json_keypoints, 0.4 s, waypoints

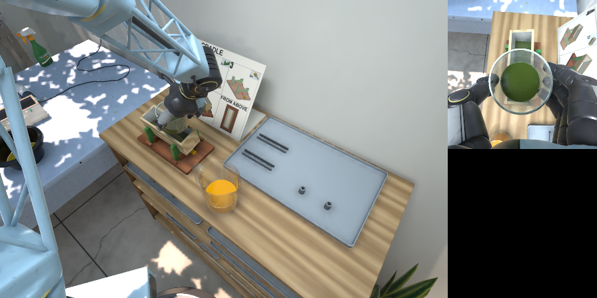R 617 -237 196, 46 33 -83, 60 -80 2, 87, tips 0 -59 176, 30 47 178, 0 52 178, -30 44 178. Base. Camera -10 -266 756, 62 -13 -78, -25 -97 -4
{"arm": {"points": [562.3, -276.1, 295.2, 585.5, -194.0, 195.2, 649.4, -279.9, 196.9], "thumb": [0.0, -58.7, 175.7], "index": [30.3, 47.1, 178.3], "middle": [0.0, 51.7, 178.2], "ring": [-30.3, 43.9, 178.4]}, "base": [0.0, 0.0, 0.000]}

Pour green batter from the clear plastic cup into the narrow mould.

{"arm": {"points": [548.3, -290.8, 301.5, 576.1, -214.8, 201.7, 630.8, -288.4, 203.0], "thumb": [0.0, -50.5, 175.7], "index": [30.3, 40.4, 177.0], "middle": [0.0, 47.9, 177.9], "ring": [-30.3, 37.5, 177.8]}, "base": [0.2, 0.0, 0.000]}
